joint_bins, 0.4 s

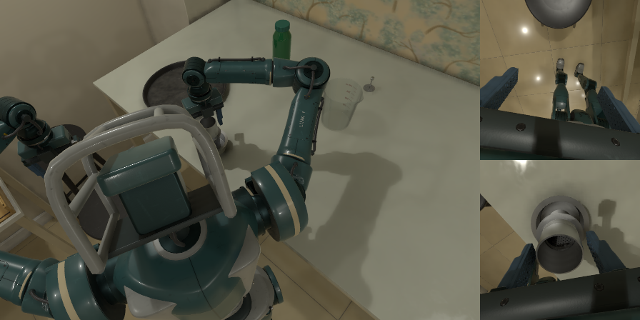R joints 116 45 -102 107 110 -92 60, 426 -183 115, 0 0 -100, 0 -100 0, 70. L joints 122 50 -98 103 -66 102 -126, 419 229 182, 0 0 -100, 0 -100 0, 110. Torso joints 505. Base. Camera -226 -48 812, 56 -19 -81, -43 -90 -8

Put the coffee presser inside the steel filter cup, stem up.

137 126 137 118 139 113 124 163 128 128 128 128 128 128 128 255 128 128 128 128
